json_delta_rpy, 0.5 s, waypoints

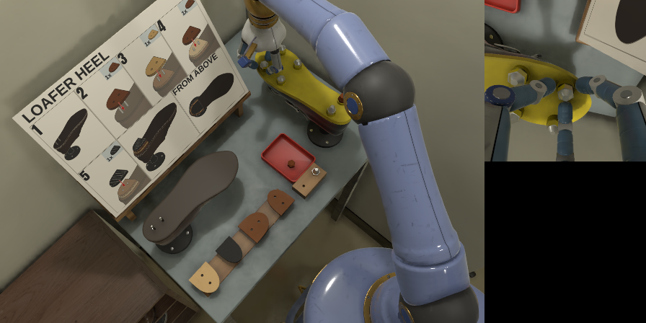R 617 -227 155, 0 0 -100, 97 -25 0, 26, tips 0 -21 146, 19 11 147, -18 10 146. Base. Camera 206 227 1008, 30 -26 -92, -74 -68 -5

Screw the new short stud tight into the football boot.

{"arm": {"position": {"x": 0.3, "y": -0.2, "z": 0.4}, "rotation": {"roll": 0.0, "pitch": -0.1, "yaw": 65.1}, "grip": 0.19, "thumb": {"thumb_x": 0.0, "thumb_y": 0.4, "thumb_z": 0.0}, "index": {"index_x": 0.1, "index_y": 0.1, "index_z": 0.2}, "middle": {"middle_x": -0.1, "middle_y": 0.0, "middle_z": 0.0}}, "base": {"forward": 0.0, "left": -0.2, "turn_left": 0.0}}
